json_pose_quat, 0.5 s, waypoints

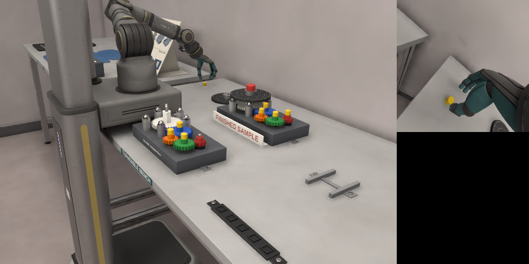R 498 255 41, 0 0 -100, 98 -18 0, 37, tips 13 14 104, 18 64 105, 3 64 105. Base. Camera -381 -1094 457, 48 78 -40, 85 -53 0
{"arm": {"position": [0.498, 0.255, 0.041], "rotation": [0.000, -0.770, -0.638, 0.000], "gripper": 0.037, "thumb": [0.013, 0.014, 0.104], "index": [0.018, 0.064, 0.105], "middle": [0.003, 0.064, 0.105]}, "base": [0.000, 0.000, 0.000]}

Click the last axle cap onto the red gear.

{"arm": {"position": [0.497, 0.255, 0.038], "index": [0.018, 0.064, 0.106]}}
